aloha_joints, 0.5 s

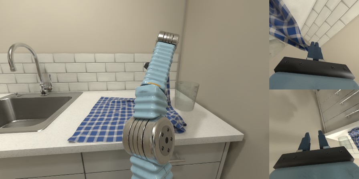R joints -36 10 35 83 -23 69 16, 307 139 990, 37 53 -76, -82 58 0, 30. L joints 26 -10 -18 44 -40 63 -45, 180 725 1159, 21 90 -37, -42 43 80, 2. Torso joints 254. Camera -20 95 1204, 9 95 -29, 100 -9 0
[0.445, -0.173, -0.308, 0.763, -0.698, 1.099, -0.791, 0.02, -0.636, 0.172, 0.617, 1.450, -0.403, 1.203, 0.279, 0.32, 0.254]

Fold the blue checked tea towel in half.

[0.428, -0.172, -0.442, 0.786, -0.705, 0.889, -1.130, 0.00, -0.636, 0.173, 0.617, 1.450, -0.404, 1.204, 0.280, 0.32, 0.254]
